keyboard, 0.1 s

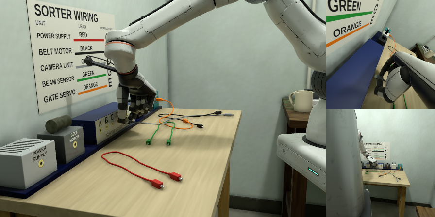R -124 262 1021, -13 99 0, 35 4 94, 2, tips 25 49 154, 26 82 157, 9 64 89, -15 61 79, -31 59 72. Base. Camera 303, -1 20 98, 100 3 0

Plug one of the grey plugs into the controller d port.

> a2 r1 x2
